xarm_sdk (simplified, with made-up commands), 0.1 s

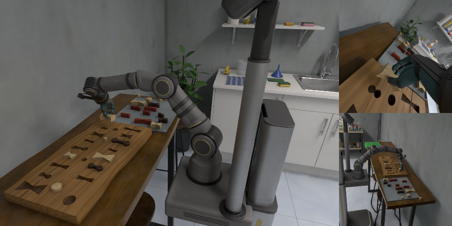R 559 -122 91, 6 -1 -100, -9 -100 0, 11, tips 12 27 104, 20 50 105, 5 51 105. Base. Camera 1 746 580, 24 -87 -43, -96 -27 1
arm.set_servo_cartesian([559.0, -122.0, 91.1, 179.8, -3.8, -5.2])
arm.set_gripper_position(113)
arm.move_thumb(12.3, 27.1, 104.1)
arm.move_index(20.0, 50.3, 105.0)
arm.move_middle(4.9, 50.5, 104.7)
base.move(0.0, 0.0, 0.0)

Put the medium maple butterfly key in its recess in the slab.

arm.set_servo_cartesian([561.5, -51.2, 87.8, 180.2, -4.5, -6.3])
arm.set_gripper_position(0)
arm.move_thumb(13.7, 41.6, 99.0)
arm.move_index(18.8, 42.7, 102.3)
arm.move_middle(5.2, 44.3, 102.3)
